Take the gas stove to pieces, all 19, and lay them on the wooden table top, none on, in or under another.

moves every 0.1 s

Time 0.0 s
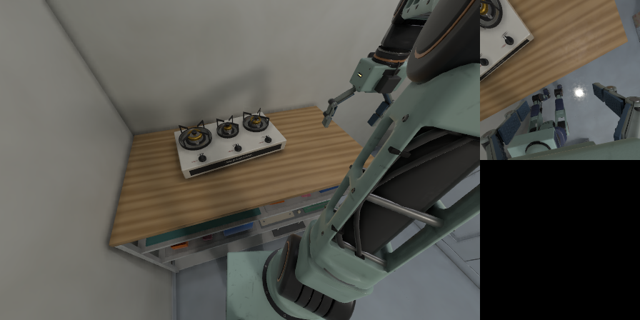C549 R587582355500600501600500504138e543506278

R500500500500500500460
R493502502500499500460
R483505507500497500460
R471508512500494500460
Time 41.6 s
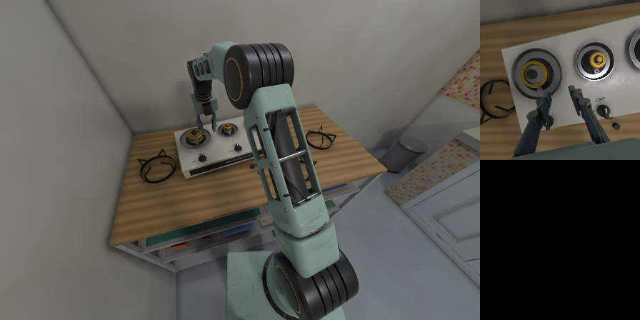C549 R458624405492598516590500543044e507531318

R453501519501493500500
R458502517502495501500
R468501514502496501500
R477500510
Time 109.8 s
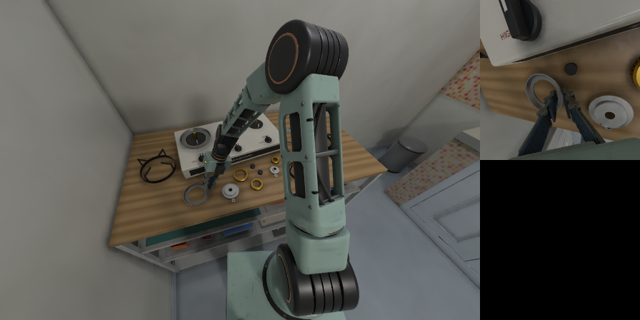C549 R464658347465592485585538537015e525525316

R500457518500504500500
R500456528500507500500
R500458535500509500500
R499464541499511500500
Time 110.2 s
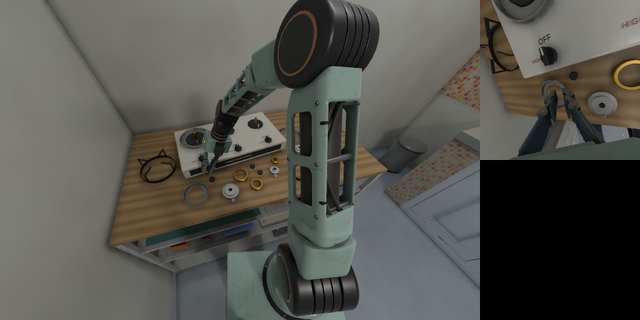C549 R464640358464593489588538529015e526519308

R499469546499514500500
R499476549500516500500
R499482551501517500500
R499491554501517500500
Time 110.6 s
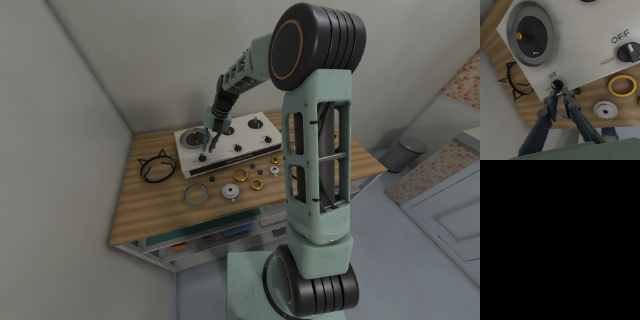C549 R464628380462593497592538507015e524522312

R499501555500517500500
R499510553500516500500
R498515547501513501500
R499518533502509501500
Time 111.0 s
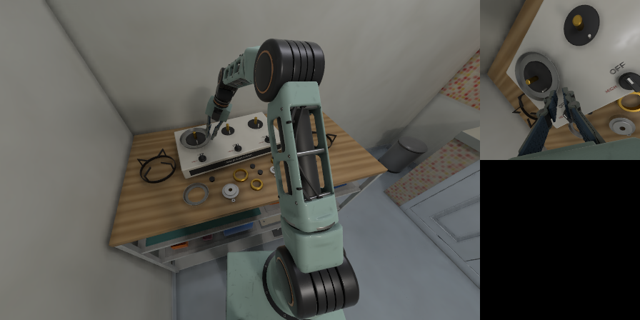C549 R463631402462593504592538486015e520533323

R500518520502505500500
R499511509
hold
hold
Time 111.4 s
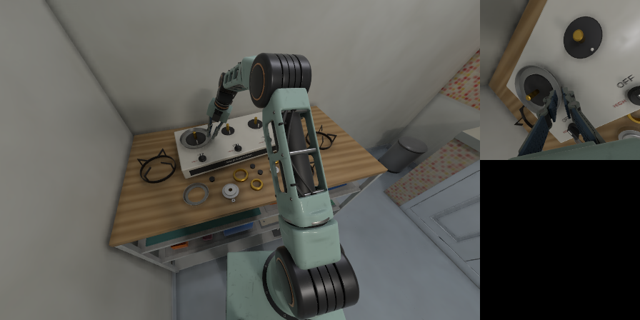C549 R463636408463593507591538483015e519537327

hold
R498507500
R496513500
R495514501
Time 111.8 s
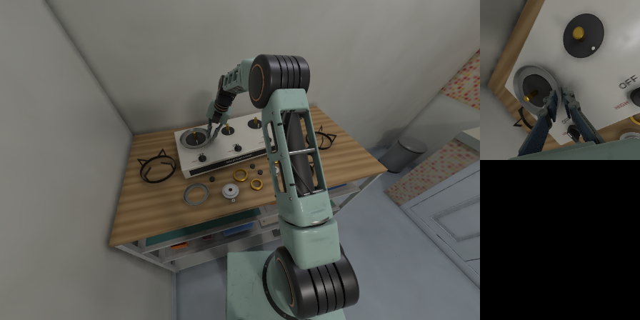C549 R462639407463593508591538483015e518538327

R496510501500501500500
R498506500
R499504500
R499502501
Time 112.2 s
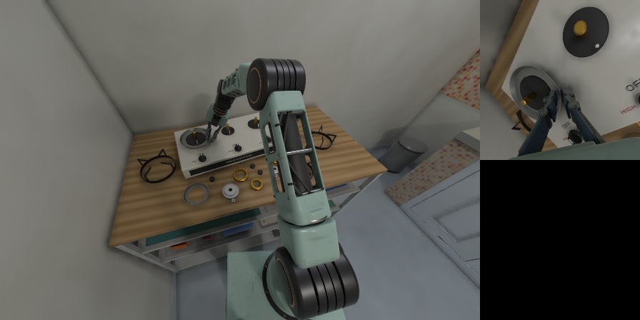C549 R461642408463593508591538482015e517540329

hold
R500500500
R500500500500500500485
R500500500
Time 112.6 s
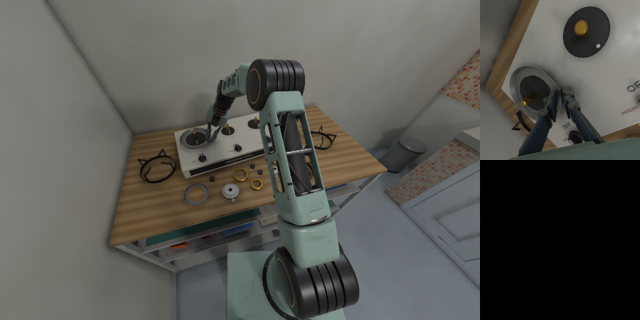C549 R461642408463593508591538482011e517540329

hold
hold
hold
hold
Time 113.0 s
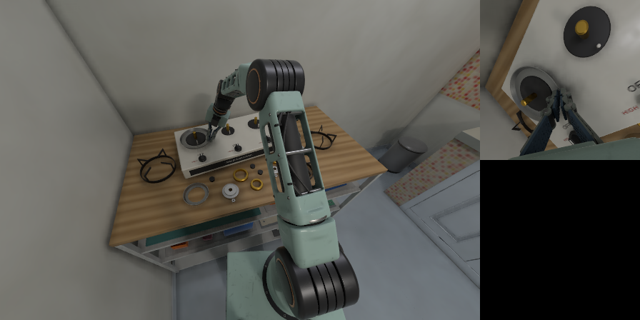C549 R461642408463592508591538482004e517540329

R501499499
R501494499
R501486500
R501475500
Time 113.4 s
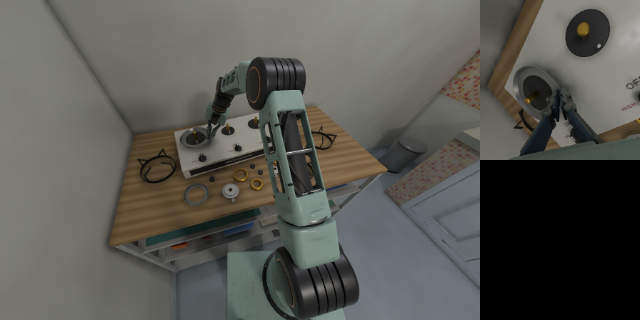C549 R461638408463593508591538481004e517539328

R502469499
R502469499
R500477500
R499487501
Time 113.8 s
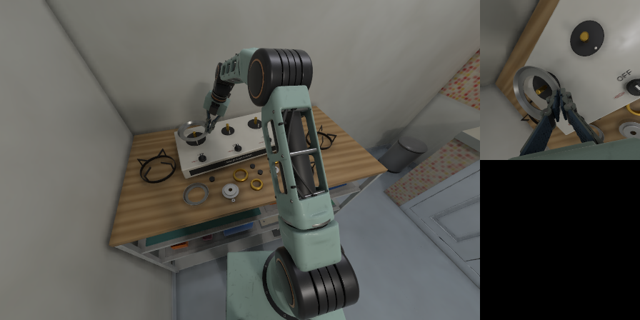C549 R461627408463593508591538482004e518535324

hold
hold
hold
hold
R494499490500497501500
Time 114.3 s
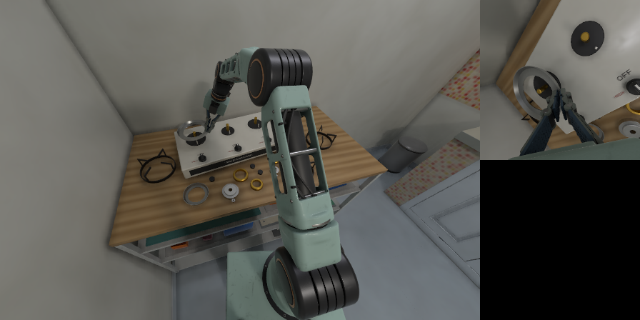C549 R461627407463593507591538482004e518535324

R488498479500494501500
R482497469500490500500
R478498461500486500500
R476500459500485500500
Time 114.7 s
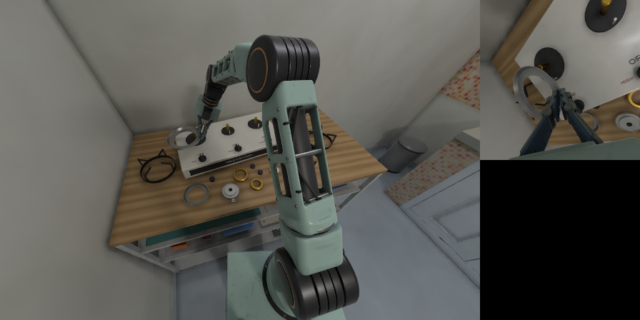C549 R452626392462592502592538498004e517530319

R476501458499484500500
R476503458499482500500
R476504459499482500500
R476506459499483500500
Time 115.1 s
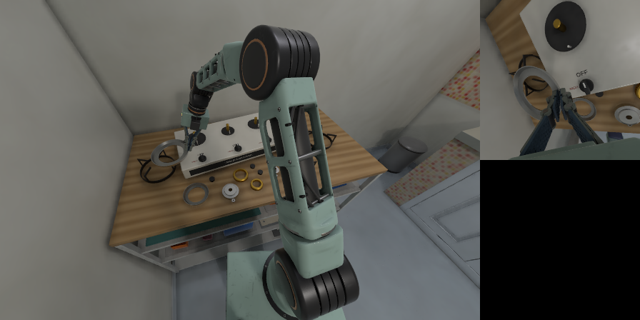C549 R442627374463593491590538523004e515526315

R476508460500483500500
R476513460500483500500
R476516459499483500500
R477522462499485501500
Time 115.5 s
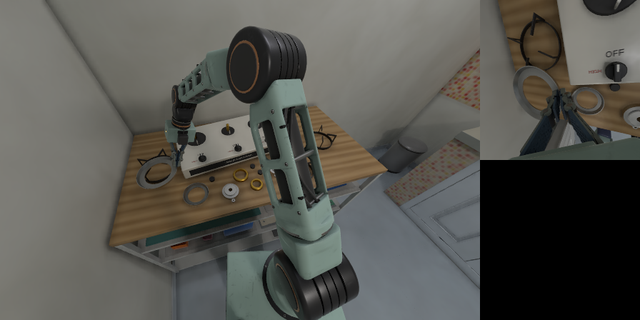C549 R431634356467593482581538545004e510527314

R478527464500486501500
R481533468500489500500
R485538474500492500500
R490541483500495501500
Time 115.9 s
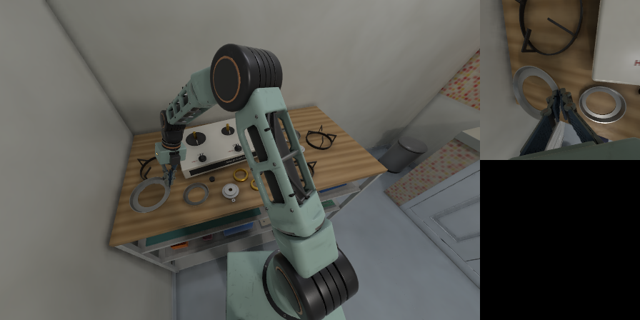C549 R423649343470593477573538557004e503532317

R494540490500497501500
R497532495
R499523498
R501514500500500500500
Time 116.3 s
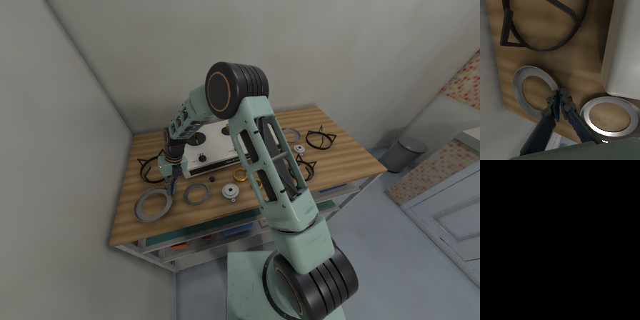C549 R422663341470592476572538558004e499539321

R501509500500500500514
R500503501500500500509
R500501501
hold
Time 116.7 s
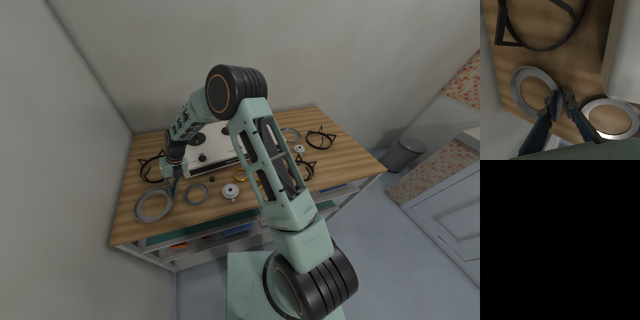C549 R422664341470592476572538558015e499541322

R500499500
hold
hold
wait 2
R502489502
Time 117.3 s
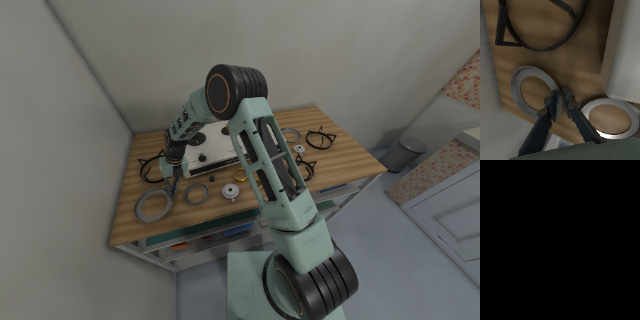C549 R422663341470592476572538558015e499540322

R504476503500500500513
R505464504501501499500
R507457507501501498500
R513456513501502497500
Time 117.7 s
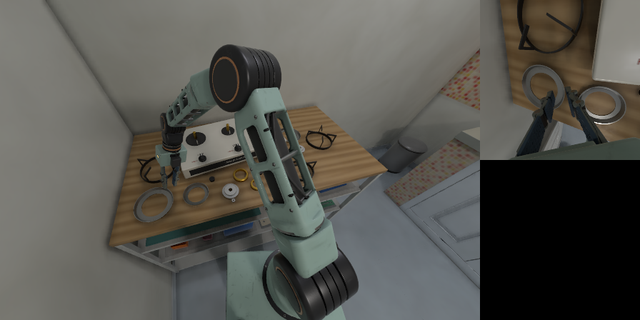C549 R425646344472593478573536558028e503532317

R521459521503505495500
R527467528504507492500
R531475532505508489500
R534483536506509488500
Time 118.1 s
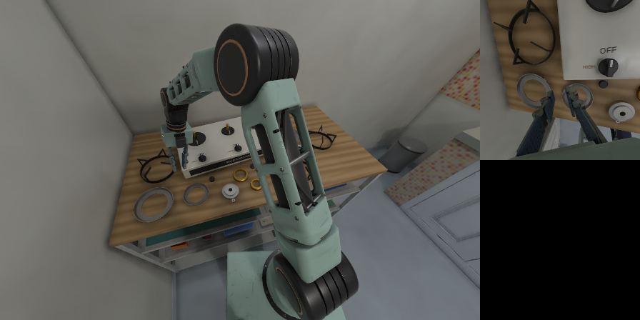C549 R438633357482598487583522551028e506525310

R535489536507510488500
R534496535507510488500
R531500534506508489500
R525504527504506492500
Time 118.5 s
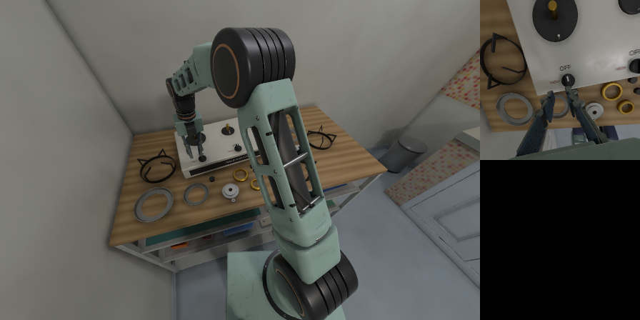C549 R452631372497600498591504540028e505525310

R518506519503504495500
R509504509
hold
R500500500
hold
